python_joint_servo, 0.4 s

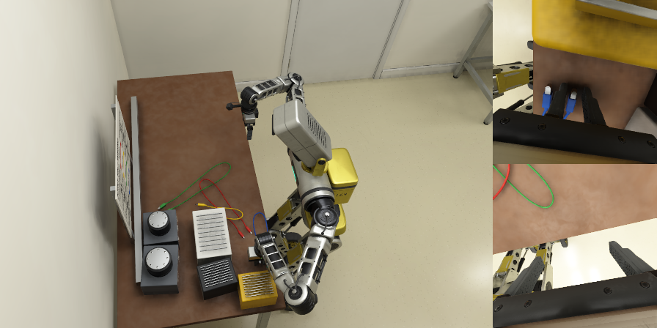R joints 110 104 -88 137 -78 107 -146, 236 -373 201, 0 0 -100, 2 -100 0, 110. L joints 89 63 -119 139 -114 71 -11, 265 215 16, 0 -1 -100, 100 -3 0, 25. Torso joints 404. Base. Camera 508 894 1704, -13 -57 -81, -99 16 5
right.servo_j([1.911, 1.811, -1.544, 2.397, -1.355, 1.868, -2.541])
right.gripper.move(0.110)
left.servo_j([1.546, 1.100, -2.070, 2.429, -1.991, 1.241, -0.198])
left.gripper.move(0.025)
torso.move(0.404)
base.move(0.000, 0.000, 0.000)

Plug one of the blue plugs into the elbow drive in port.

left.servo_j([1.542, 1.099, -2.071, 2.431, -1.996, 1.241, -0.193])
left.gripper.move(0.012)
